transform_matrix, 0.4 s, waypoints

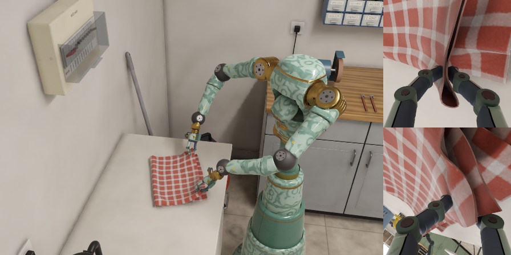R 332 -316 947, 55 37 -75, -82 7 -56, 0, tips 0 0 96, 0 9 99. L 443 -89 948, 45 -39 -80, -68 43 -59, 0, tips 0 4 99, 0 -6 99. Camera 1179 923 2169, -46 -67 -58, -82 57 -1
right matrix: 0.156 -0.823 0.546 0.332 -0.928 0.066 0.365 -0.316 -0.337 -0.564 -0.754 0.947; gripper: 0.000; thumb: 0.000 0.000 0.096; index: 0.000 0.009 0.099
left matrix: -0.574 -0.682 0.453 0.443 -0.816 0.431 -0.385 -0.089 0.068 -0.591 -0.804 0.948; gripper: 0.000; thumb: 0.000 0.004 0.099; index: 0.000 -0.006 0.099

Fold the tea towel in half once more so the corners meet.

right matrix: 0.156 -0.823 0.546 0.334 -0.929 0.066 0.365 -0.317 -0.337 -0.564 -0.754 0.947; thumb: 0.000 0.019 0.084; index: 0.000 -0.025 0.076
left matrix: -0.574 -0.682 0.453 0.445 -0.816 0.431 -0.386 -0.090 0.068 -0.591 -0.804 0.947; thumb: 0.000 -0.020 0.082; index: 0.000 0.026 0.075
